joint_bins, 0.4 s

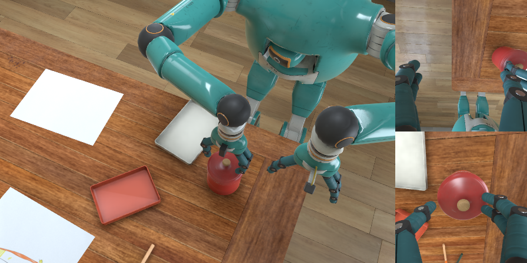R joints 121 45 -69 86 -85 98 158, 549 -44 122, 0 0 -100, 0 100 0, 75, tips 0 -51 146, 12 41 147, -12 41 147. L joints 135 58 -77 77 -73 103 -39, 580 151 235, 0 0 -100, 0 -100 0, 126, tips 0 75 145, 12 -74 147, -12 -74 147. Torso joints 327. Camera 1010 75 1042, -47 -21 -86, -42 91 1

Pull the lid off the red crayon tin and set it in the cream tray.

128 128 128 128 128 128 128 95 128 136 128 128 121 128 128 121 128 128 128 128 128 128 128 128 255 128 128 128 128 128 128 128 128 128 128
